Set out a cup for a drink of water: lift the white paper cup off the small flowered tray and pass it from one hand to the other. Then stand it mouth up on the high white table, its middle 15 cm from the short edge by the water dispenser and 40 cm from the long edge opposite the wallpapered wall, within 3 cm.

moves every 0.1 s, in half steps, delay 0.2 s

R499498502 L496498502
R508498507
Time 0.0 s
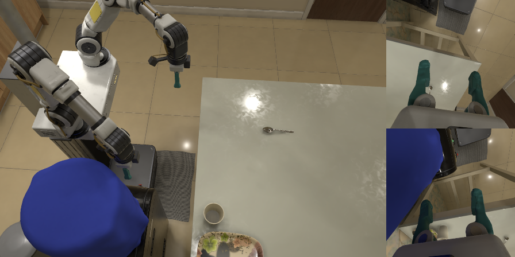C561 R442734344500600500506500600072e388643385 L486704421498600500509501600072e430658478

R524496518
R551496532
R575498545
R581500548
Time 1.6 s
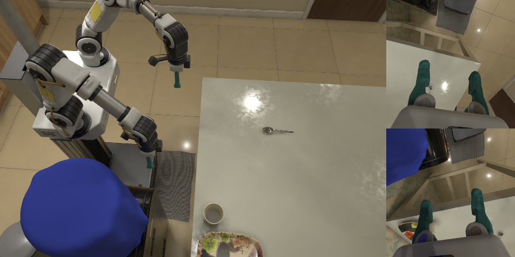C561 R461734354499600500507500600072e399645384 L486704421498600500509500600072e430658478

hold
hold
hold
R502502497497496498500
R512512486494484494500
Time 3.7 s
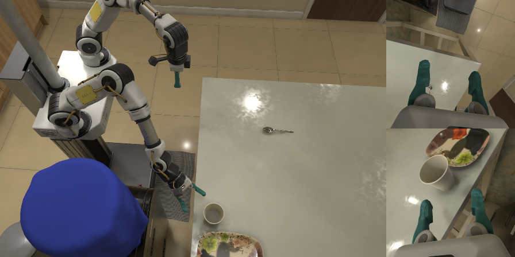C561 R502755316560558444425516436072e438672393 L486704421498600500509500600072e430658478

hold
hold
hold
R505506496
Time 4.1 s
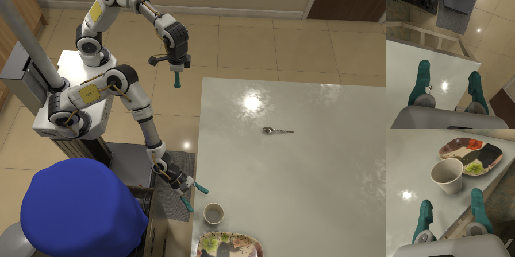C561 R506754317567550445437500422072e440676396 L486704421498600500509500600072e430657478

R513514489
R524530479
R531538470
R534542469
R532536472
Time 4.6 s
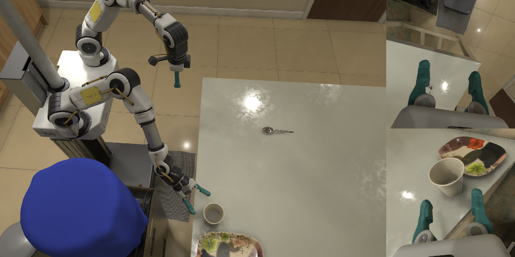C561 R508757315568550445437500422072e442680394 L486704421498600500509501600072e430657478

R527526476
R522516482
R514510487
R508504493
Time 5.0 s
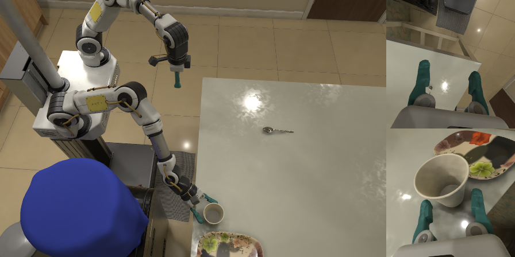C561 R516765309567550445437500422072e446689388 L486704421498600500509501600072e430657478

hold
hold
hold
R498496503500500500482
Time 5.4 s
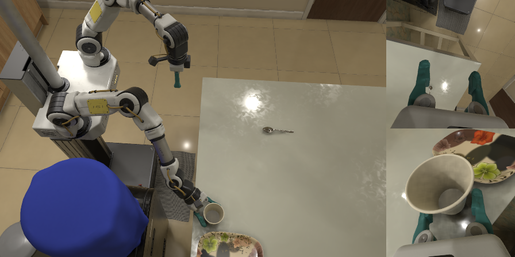C561 R518767307568550445437500422072e447692385 L486704421498600500509500600072e430657478

hold
hold
hold
hold
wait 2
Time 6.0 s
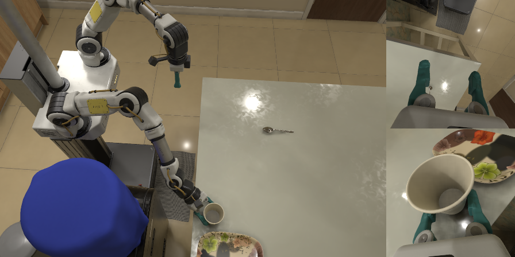C561 R518767307567550446437500422056e447692385 L486704421498600500509500600072e430657478

hold
R497498501500500500497
R497498501500500500496
R497498501500500500509
hold
R499496502500500500490
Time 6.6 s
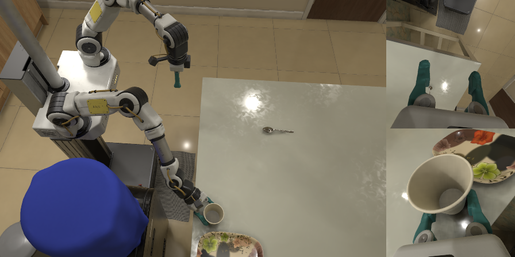C561 R518767307567550446437500422055e447692385 L486704421498600500509500600072e430657478

R499496502500500500514
hold
R496498502
R496498502500500500503
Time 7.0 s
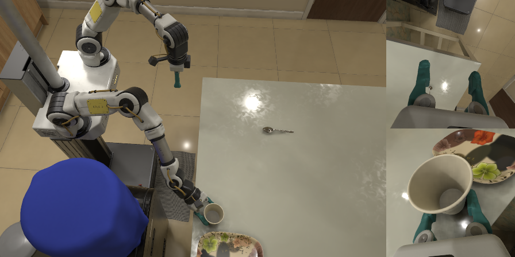C561 R518767307567550446437500422053e447692385 L486704421498600500509500600072e430657478

R499496502
R499496502
hold
hold
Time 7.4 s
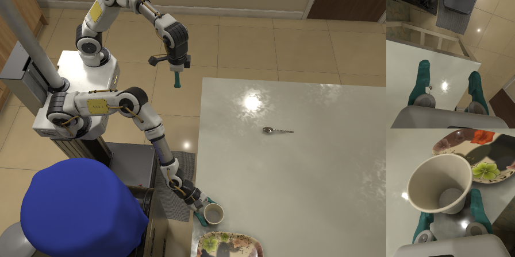C561 R518767307567550446437500422067e447692385 L486704421498600500509500600072e430657478

R496484502500500500497 L500500504499498502500
R496470502500498500500 L503504506495494504500e514512508
R499462506500490500500 L506508510493490508500e523520516
R500462512500482500490 L510512515490486510500e528526523
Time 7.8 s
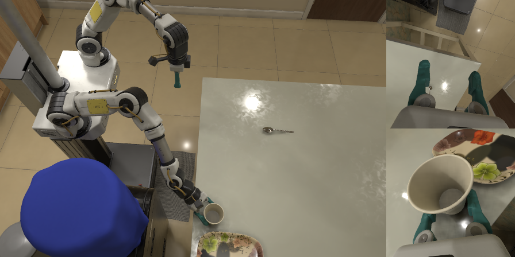C561 R518766307567550446437500422054e447691385 L486704421498600500508501600072e430658478

R501468519500472500500 L515516518488482514500e533532526
R500474528500464500504 L520520521486478517500e534538529
R501478535500460500500 L522522522485474519500e537542528
R501480542501458498505 L523524520483474518500e534546529
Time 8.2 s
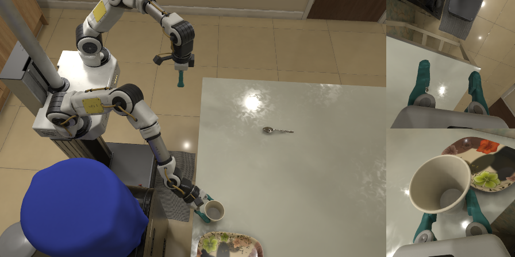C561 R518759308573550453446500416050e444684382 L489706423492599493499507600072e435662482

R502482549501456498500 L522526517483474518500e534548529
R500484556500458500500 L523526516483476518500e532550525
R500484560500458500500 L524526514483476518500e531550522
R500488564502458501496 L524526514483474518500e526548519
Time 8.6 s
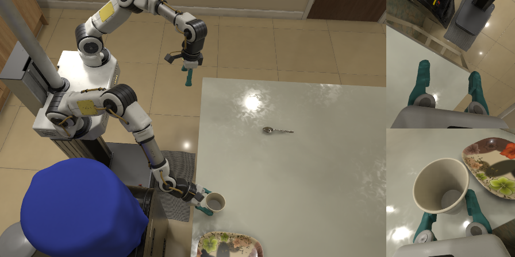C561 R519756316583550475470500404056e440678377 L494711427481596480480516597072e441670488

R500490569502456501500 L524526514483474518500e523548516
R499492573501456498500 L527524513483476518500e523552513
R498492575501458498500 L527524513483476518500e524554511
R500492581500458500496 L525524512485474519500e521554512
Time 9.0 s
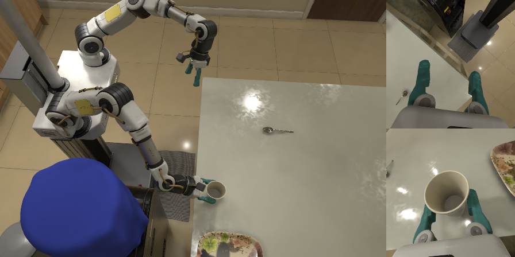C561 R519753328586550498498500400055e438675376 L499717430474590465462523589072e446679492

R501494583502456501509 L525526509485474519500e516550509
R500496585502456501490 L524524507483476518500e515548506
R497498586502458501514 L524524507484476516500e511548504
R496496588500458500500 L522524506483474518500
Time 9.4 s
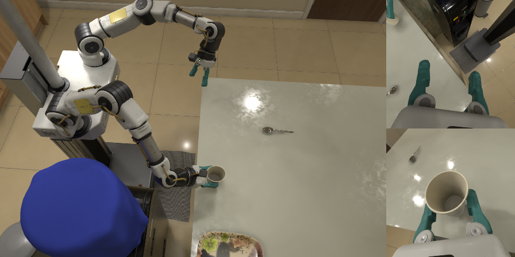C561 R520752343584550522526500403054e438674377 L505722432470582451444526579072e450689495

R495494589500456500500 L523524504483474518500
R497494590501456498500 L523520504483474518500
R497496590500458500490 L522520501483474518500e506544501
R497496590500458500500 L519520499483474518500e507546504
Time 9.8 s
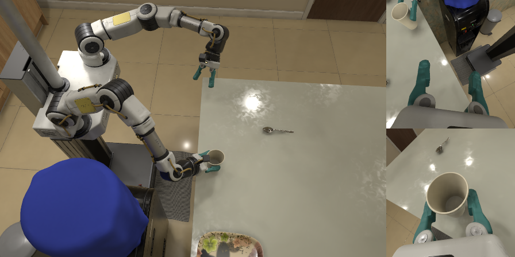C561 R520752358576550542548500413056e438674379 L509727433470573439430527567072e452698496

R496496592500458500500 L519520499483474518500e504546505
R497498590502458501500 L517518498483474518500e504542505
R499500587502458501500 L516516496483476518500e500538504
R498500584500458500500 L514516492483476518500e500534504
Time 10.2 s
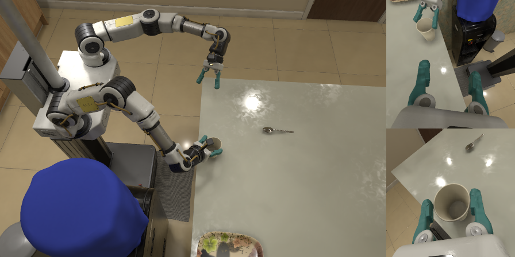C561 R519751375561550561571500430068e440676383 L514732433473562426417524550072e453706497

R495502580501458498500 L512514491485474519500e497532510
R492504578500458500500 L510516490485474519500e496538511
R493504577500458500494 L509510489484474516500e494540515
R494500570500460500500 L506512485484476516500
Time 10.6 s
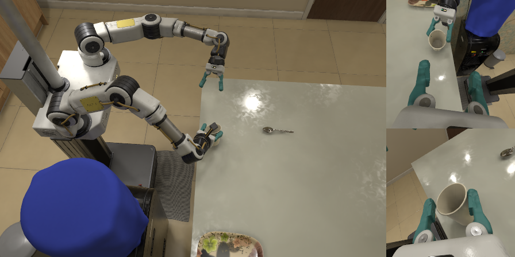C561 R519751394539550578589500455058e443680386 L518736432480548415406516531072e452713499

R494498563502462501500 L503506486485478514500
R494498552502468501500 L501506487488482514500
R494498535500476500500 L498504492491486508500
R494498522501484498500 L497502494494492506500
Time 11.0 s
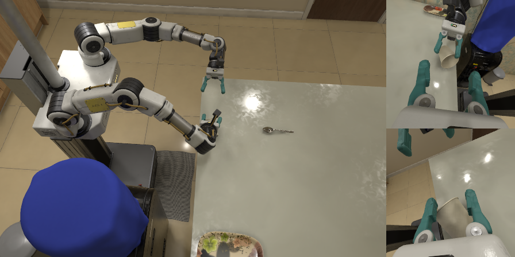C561 R519752408516550585598500482052e446687389 L520739429490537408401507514072e450720503

R494498510501492498505
hold
R497498501500500500500
hold
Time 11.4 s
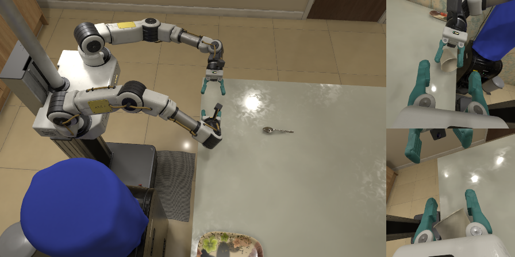C561 R518752413505550587600500494052e447691390 L520739428494533406400502507072e449722505

hold
R498496499500500500497
hold
R497498498
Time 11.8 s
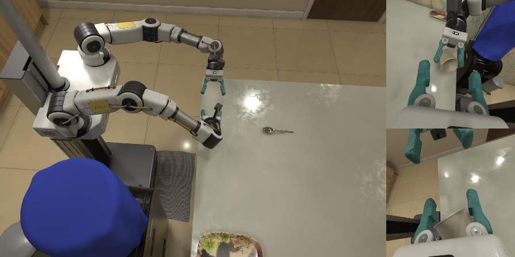C561 R518752413505550587600500494057e447691390 L520739428494533406400502507072e449722505

R496498500500500500507
hold
hold
hold
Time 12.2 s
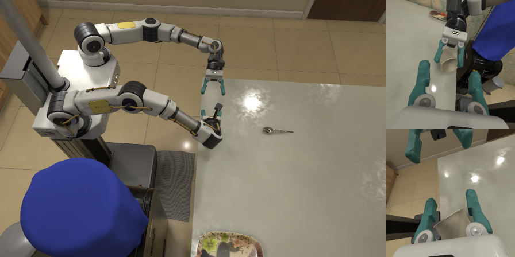C561 R518752413505550587600500494054e447692390 L520739428494533406400502507072e449722505

L496498500
R497498498 L494496499
hold
L496498500
R496498500
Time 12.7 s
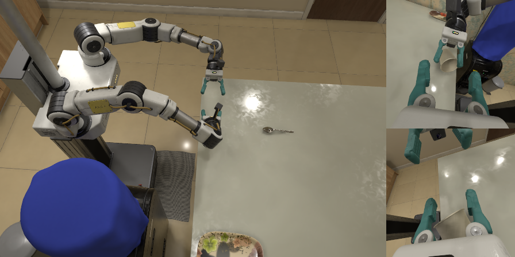C561 R518752413505550587600500494054e447691390 L519739428494533406400502507072e449722505

hold
R496498500500500500518
R497494498496500500500
R497490498489498499500
R497482494480494495500
R496480491469490494500
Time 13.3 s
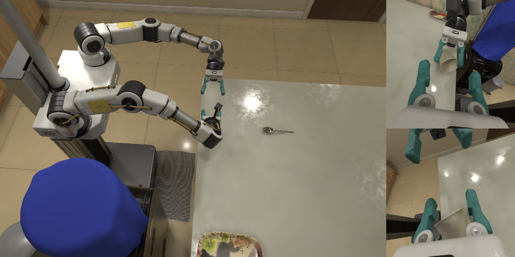C561 R518751413505551586600500494057e447691390 L519739428494533406400502507072e449722505

R496480486462488494500
R497482485459488495500
R499486481459488495500
R500488477460486493500
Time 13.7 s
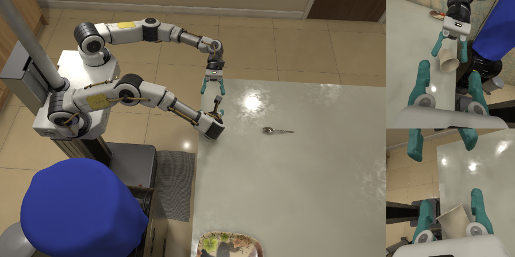C561 R518748411502565576600497500072e445687393 L519739428494533406400502507072e449722505

R499492474460486493500
R499494474459488495500
R499496474459488495500
R497500473459488495500
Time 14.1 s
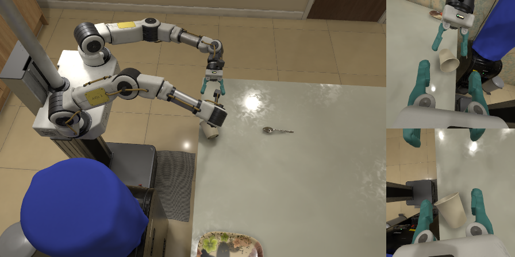C561 R518746407499583556599494510072e444684398 L519739428494533406400502507072e449722505

R497502473458486492500
R497502473458486492500
R497502473460488493500
R496506475459488495500
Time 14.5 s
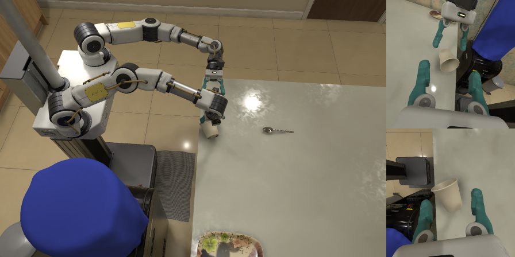C561 R519747401499596527597495522072e443683403 L519739428494533406400502507072e449722505

R497508477461488496500
R498506480464488495500
R497504485472492496500
R496502491481494496500
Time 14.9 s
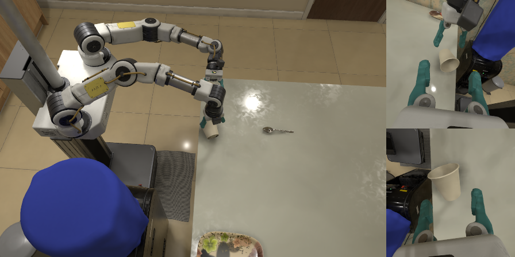C561 R519748396501600501595498531072e441684410 L519739428494533406400502507072e449722505

R496500495489498499500
R497498498
hold
hold
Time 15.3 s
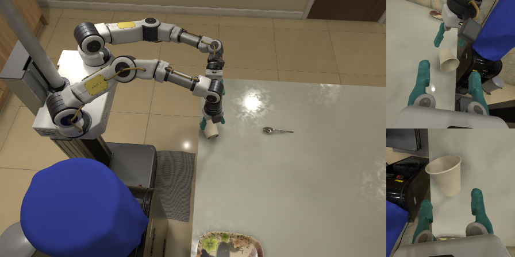C561 R519748395503599490594500534072e440684414 L519739428494533406400502507072e449722505

hold
R497498498
hold
R495500497
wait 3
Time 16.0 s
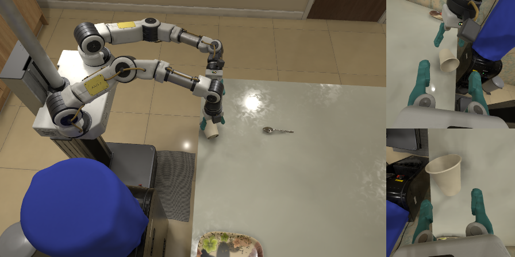C561 R519749395503599489594501534072e440685414 L519739428494533406400502507072e449722505

R497506498
R497518498
R496536495500502500500
R497548494
R498552492
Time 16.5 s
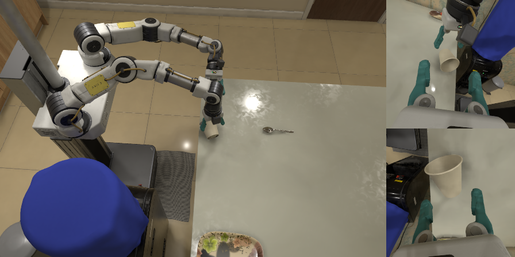C561 R519751395503599489594501534072e440685414 L519739428494533406400502507072e449722505

R498548492
R497540494
R498530496
R497520498
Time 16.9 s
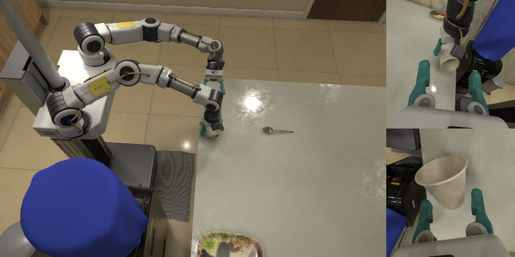C561 R519761393503599489594501533072e442689414 L519739428494533406400502507072e449722505

R497510498
R497504498
hold
hold
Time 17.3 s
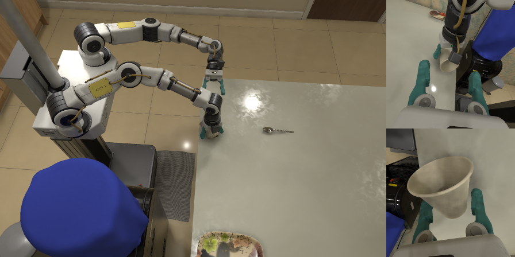C561 R519765393503599489594501533072e442692414 L519739428494533406400502507072e449722505

R497498498501500498483
hold
hold
R497498501
hold
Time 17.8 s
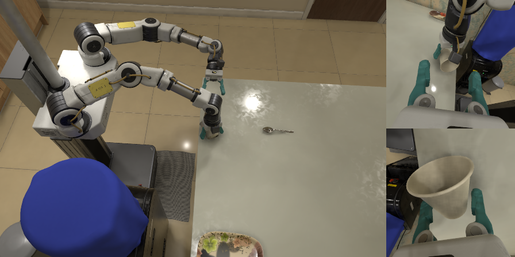C561 R519765393504599490594500533072e442691414 L519739428494533406400502507072e449722505

R498498499500500500497
R497498498
hold
hold
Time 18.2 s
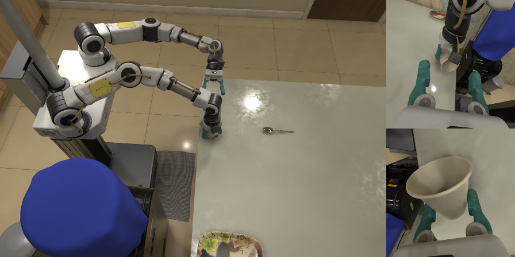C561 R519765393504599490594500533056e442692414 L519739428494533406400502507072e449722505

hold
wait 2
R497496501504502500500
R497492501509504501500
R498484503520504502500
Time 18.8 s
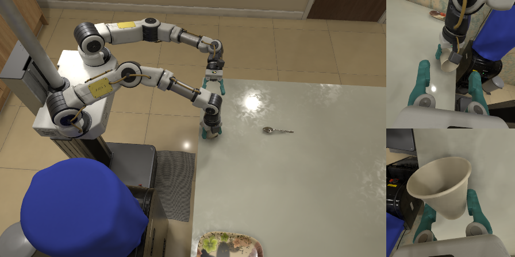C561 R519765393504599490594500533055e442691414 L519739428494533406400502507072e449722505

R497480505528506504500
R497476510534508505500
R495478513538510506500
R496478516541510505500
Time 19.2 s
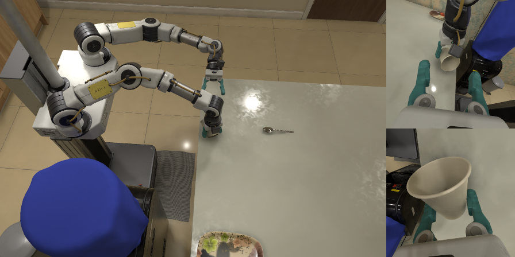C561 R519763394502600501595498530054e443690411 L519739428494533406400502507072e449722505

R495478518543510506500
R495480518543508506500
R494482519543508506500
R494484522544510504500
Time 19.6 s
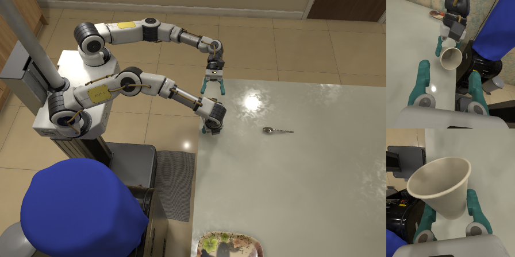C561 R519759397499596526597495522054e445688403 L519739428494533406400502507072e449722505

R493484524544510504500
R494486527543510506500
R494488527543510506500
R497490526543510506500
